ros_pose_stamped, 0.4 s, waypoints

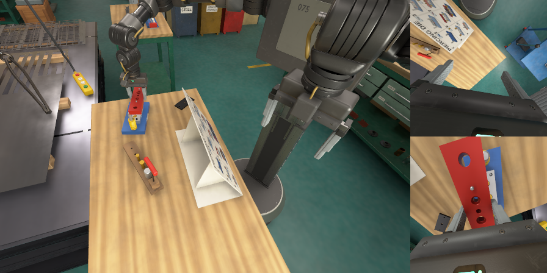R 452 -569 997, 0 1 -100, 72 -69 0, 54. L 511 131 1336, -1 0 -100, 0 100 0, 110. Base. Camera 844 169 1635, -52 -40 -76, -67 74 6
right_pose: {position: {x: 0.4520, y: -0.5694, z: 0.9967}, orientation: {x: -0.919, y: -0.394, z: -0.002, w: 0.002}}
right_gripper: {position: 0.0539}
left_pose: {position: {x: 0.5106, y: 0.1310, z: 1.3355}, orientation: {x: 0.002, y: -1.000, z: 0.000, w: 0.003}}
left_gripper: {position: 0.1100}
base: {forward: 0.0000, left: 0.0000, turn_left: 0.000}

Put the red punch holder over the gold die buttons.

right_pose: {position: {x: 0.4710, y: -0.5873, z: 0.9947}, orientation: {x: -0.919, y: -0.394, z: -0.002, w: 0.001}}
right_gripper: {position: 0.0439}
left_pose: {position: {x: 0.5104, y: 0.1326, z: 1.3357}, orientation: {x: 0.006, y: -1.000, z: 0.000, w: 0.002}}
